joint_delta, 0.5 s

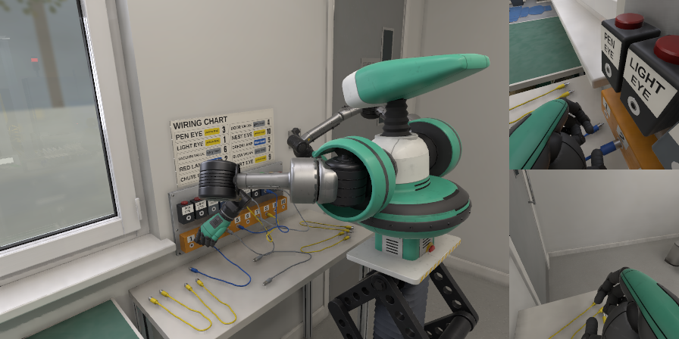R joints 124 24 -124 106 -83 109 25, 448 -198 282, 44 -30 -85, -57 -82 0, 10, tips 17 29 106, 17 65 108, 6 43 74, -10 40 66, -21 39 59. L joints 96 45 -120 98 -131 77 -12, 562 278 111, 50 -13 -86, 0 -99 14, 13, tips 17 -27 107, 17 -67 108, 6 -44 74, -10 -40 66, -22 -39 59. Torso joints 318. Base. Camera -371 810 666, 74 -61 -27, -65 -76 -5

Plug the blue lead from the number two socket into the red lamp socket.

R500500500500500500500501t500500500i500500500m500500500r500500500l500500500 L524604458537403436423501t499500500i500500500m500500500r500500500l500500500 B500500500
